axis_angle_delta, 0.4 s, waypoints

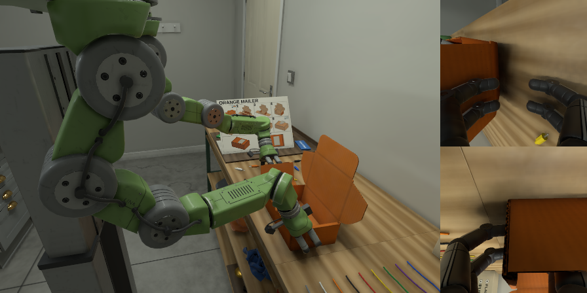R 520 -97 884, 48 0 -88, 0 100 0, 5, tips 20 -12 130, 18 8 130, -18 8 130, -18 -13 130. L 542 223 905, -1 -71 -71, 1 71 -71, 40, tips 18 28 131, 18 -28 131, -18 -28 131, -18 28 131. Base. Camera 156 -592 1464, 17 89 -42, 98 -20 -2

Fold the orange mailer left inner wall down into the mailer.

right position: 0.0 0.0 -0.1; rotation: 0.68 -0.01 -0.74 0.1; gripper: 0.0; thumb: -0.1 1.9 -1.5; index: 0.1 -2.7 -2.1; middle: 0.0 -2.9 -2.7; ring: 0.1 2.8 -2.0
left position: -0.1 -5.2 2.6; rotation: -1.00 0.10 0.01 0.6; gripper: 3.9; thumb: 0.0 0.0 0.0; index: 0.0 0.0 0.0; middle: 0.0 0.0 0.0; ring: 0.0 0.0 0.0
base: 0.0 0.0 0.0
